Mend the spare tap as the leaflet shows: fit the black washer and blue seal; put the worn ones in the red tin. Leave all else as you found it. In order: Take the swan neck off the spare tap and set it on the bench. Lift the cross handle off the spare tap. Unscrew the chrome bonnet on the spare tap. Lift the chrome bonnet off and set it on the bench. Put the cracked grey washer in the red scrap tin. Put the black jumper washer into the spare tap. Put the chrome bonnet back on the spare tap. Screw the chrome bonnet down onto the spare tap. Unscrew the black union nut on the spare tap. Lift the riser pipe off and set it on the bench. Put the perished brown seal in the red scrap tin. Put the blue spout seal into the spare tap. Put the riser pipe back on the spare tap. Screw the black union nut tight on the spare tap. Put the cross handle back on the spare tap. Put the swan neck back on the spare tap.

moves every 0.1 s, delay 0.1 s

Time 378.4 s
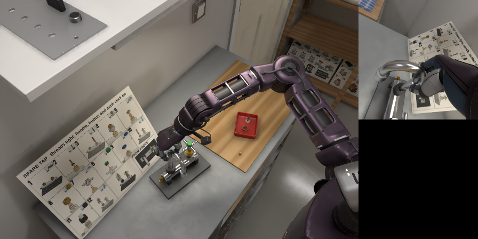C552 R488700370501600500405501468014t513524604i521551606m505551605r491535547l482535543e572646402

R501499498t500497500i500504500m501504500
R501500498t500493499i500511499m500510499r500500501l500500501
R501499499t500481499i500520499m500521499r500499503
R500489499t500486500i499516500m500517500l500499504
R500477498t500492500m500509500r500499506l500499503e502487496
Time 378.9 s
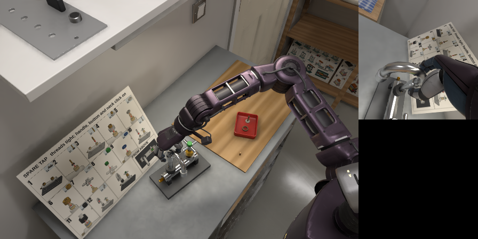C552 R488699369500600500405500468036t513514604i521563605m505563605r491535549l481535544e572645402

R500471498l501498503
R501470497l501499503
R503471493r500500502
R506473487
R512474472l500500501
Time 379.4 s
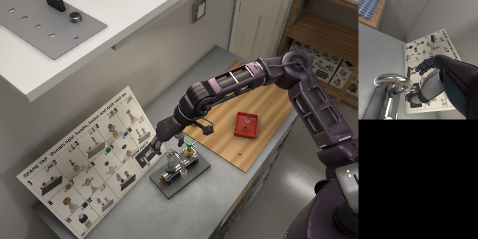C552 R488685368500600500405500468053t512506604i520572606m505572605r491534555l482533549e573639400

R517475458
R520476450e504471485
R520478451e503471482
R518482457
R515487466
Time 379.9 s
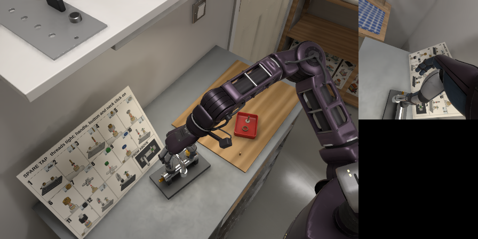C552 R497672348500600501405500468053t512506604i520572606m505572605r491534555l482533550e576626394

R509493480
hold
hold
hold
hold
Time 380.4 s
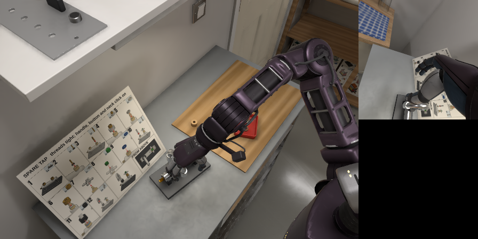C552 R502669339500600500405500468053t512506604i520572606m505572605r491534555l482533550e576621390

hold
R500501499
hold
R499501499
hold
hold
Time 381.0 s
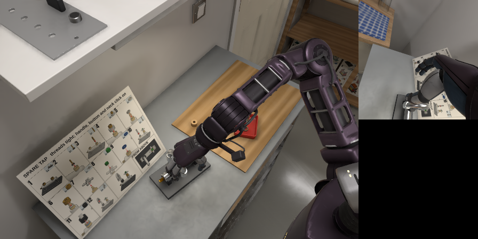C552 R501669340500600500405500468053t512506604i520572606m505572605r491534555l482533550e576622391

hold
hold
hold
hold
hold
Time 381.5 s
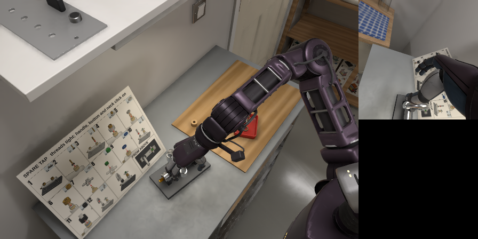C552 R501669340500600500405500468053t512506604i520572606m505572605r491534555l482533550e576622390

hold
hold
hold
hold
hold
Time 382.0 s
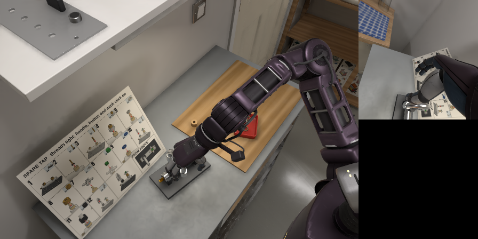C552 R501669340500600500405500468053t512506604i520572606m505572605r491534555l482533550e576622390

done
